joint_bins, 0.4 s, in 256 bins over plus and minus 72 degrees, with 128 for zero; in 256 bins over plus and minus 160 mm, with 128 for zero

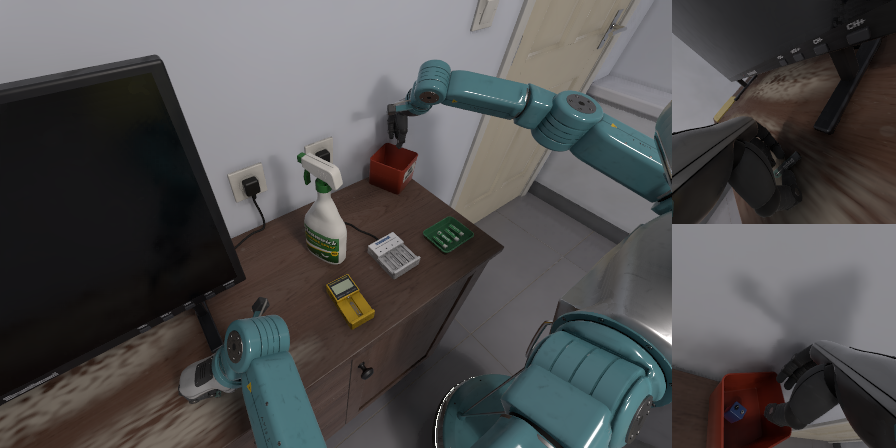R joints 121 -5 -92 39 -113 84 -112, 737 -38 143, 0 0 -100, 92 -40 0, 33, tips 15 23 124, 21 70 125, 4 70 125. L joints -8 76 31 106 43 -88 75, 456 616 -4, 0 0 -100, -37 -93 0, 10, tips 17 -29 107, 18 -65 108, 6 -44 74. Torso joints 131. Camera 200 532 610, 57 -39 -73, -56 -83 0

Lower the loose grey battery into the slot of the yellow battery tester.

128 128 128 128 128 128 128 86 128 128 128 128 128 128 128 128 128 128 128 128 128 128 128 128 9 129 124 128 129 132 128 128 128 128 128
